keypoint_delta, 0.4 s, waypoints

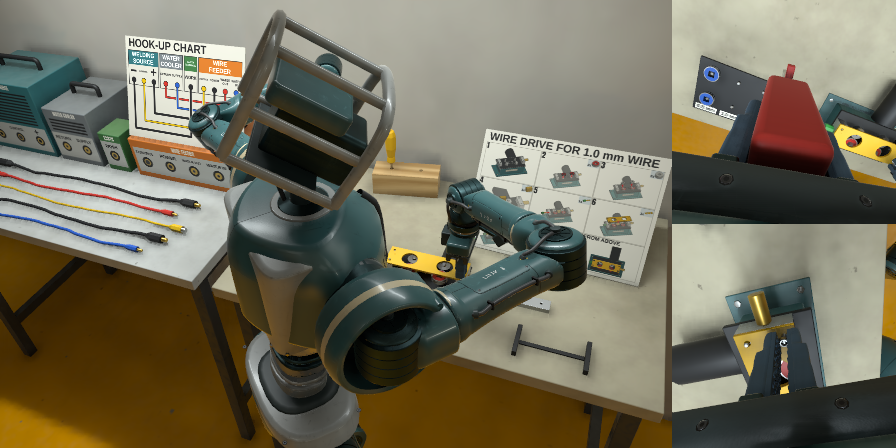R 201 930 943, 0 100 0, -40 0 -92, 8. L -66 753 1185, 0 100 0, 97 0 -26, 42. Base. Camera 1045, -5 63 77, 100 8 0

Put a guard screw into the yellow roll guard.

R500503499499499496502499505 L500499500484500504516500495 B500500500
